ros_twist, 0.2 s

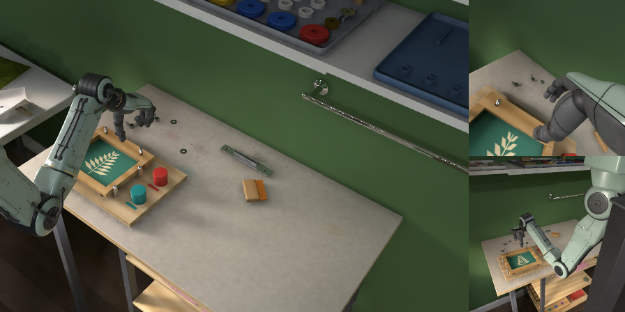R 577 264 113, 1 0 -100, 97 24 1, 73, tips 19 10 149, 31 102 150, 8 103 150, -13 48 80. Base. Camera 19 -813 1148, 48 54 -69, 77 -63 5

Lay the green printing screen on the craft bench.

twist: {linear: {x: -0.090, y: 0.075, z: -0.053}, angular: {x: 0.00, y: 0.00, z: 0.00}}
gripper: {position: 0.074}
thumb: {thumb_x: 0.000, thumb_y: 0.000, thumb_z: 0.000}
index: {index_x: 0.000, index_y: 0.000, index_z: 0.000}
middle: {middle_x: 0.000, middle_y: 0.000, middle_z: 0.000}
ring: {ring_x: 0.000, ring_y: 0.000, ring_z: 0.000}
cmd_vel: {linear: {x: 0.000, y: 0.000}, angular: {z: 0.00}}
